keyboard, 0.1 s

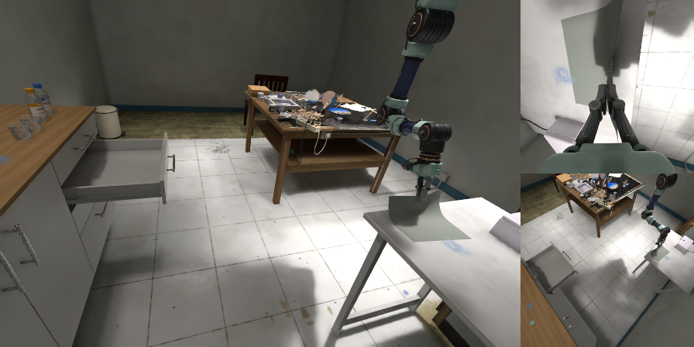R 646 458 718, 7 96 -27, -26 28 92, 1. Base. Camera 1368, 5 51 86, 99 -11 0

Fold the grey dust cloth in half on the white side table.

> d3 r2 s10 i4 j1 x1
